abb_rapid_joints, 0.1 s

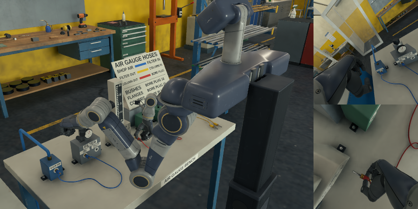R joints 26 54 -79 68 61 -75 134, 536 -44 37, 8 76 -64, -5 -64 -76, 1, tips 18 36 105, 18 58 107, 7 45 62, -10 43 56, -22 42 51. L joints 18 28 16 121 12 -100 -17, 467 360 272, 25 5 -97, -95 -17 -26, 12, tips 17 -28 107, 18 -66 108, 7 -44 74, -10 -40 66, -21 -39 59. Torso joints 684. Base. Camera -368 817 850, 60 -67 -43, -74 -67 1
T_ROB_R: MoveAbsJ [25.8,53.7,-79.4,67.5,61.3,-75.0,133.9], vmax, fine, tool0;
T_ROB_R: g_MoveTo 0.6;
T_ROB_R: Set_thumb [17.9,35.5,105.0];
T_ROB_R: Set_index [18.5,57.6,106.8];
T_ROB_R: Set_middle [6.6,44.7,62.5];
T_ROB_R: Set_ring [-10.4,42.5,55.8];
T_ROB_R: Set_little [-21.9,41.6,50.7];
T_ROB_L: MoveAbsJ [17.6,28.2,15.9,121.2,12.0,-99.8,-17.3], vmax, fine, tool0;
T_ROB_L: g_MoveTo 12.4;
T_ROB_L: Set_thumb [17.3,-27.6,106.6];
T_ROB_L: Set_index [17.6,-66.3,107.9];
T_ROB_L: Set_middle [6.5,-43.8,74.5];
T_ROB_L: Set_ring [-10.1,-39.9,66.0];
T_ROB_L: Set_little [-21.1,-38.8,59.4];
Set_torso [683.6];
Set_base [0.0,0.0,0.0];

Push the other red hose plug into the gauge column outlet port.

T_ROB_R: MoveAbsJ [25.2,54.0,-79.1,66.6,61.5,-74.9,133.5], vmax, fine, tool0;
T_ROB_R: g_MoveTo 0.0;
T_ROB_R: Set_thumb [19.8,51.2,96.3];
T_ROB_R: Set_index [21.7,41.9,97.1];
T_ROB_R: Set_middle [6.6,44.8,62.5];
T_ROB_R: Set_ring [-10.6,42.8,55.5];
T_ROB_R: Set_little [-21.5,41.5,50.6];
T_ROB_L: MoveAbsJ [17.6,28.2,15.9,121.2,12.0,-99.7,-17.3], vmax, fine, tool0;
T_ROB_L: g_MoveTo 11.9;
T_ROB_L: Set_thumb [16.6,-27.7,106.6];
T_ROB_L: Set_index [17.6,-66.1,107.9];
T_ROB_L: Set_middle [6.5,-43.9,74.2];
T_ROB_L: Set_ring [-10.2,-39.9,66.0];
T_ROB_L: Set_little [-20.6,-38.9,58.6];
Set_base [0.1,0.0,0.0];
